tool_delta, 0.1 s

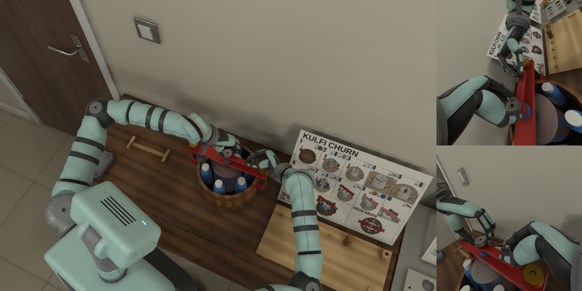R 63 1123 592, -84 53 13, 16 0 99, 0, tips 13 32 104, 17 45 105, 3 44 105. L -11 1118 622, -1 100 0, -96 -1 -28, 22, tips 13 -22 104, 17 -58 106, 3 -57 105. Base. Camera 1352, -3 86 50, 100 4 0

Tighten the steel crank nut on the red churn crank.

R500500500500500500499t500501500i500500500m500500500 L499500501500500553485t500489497i500510498m500505498
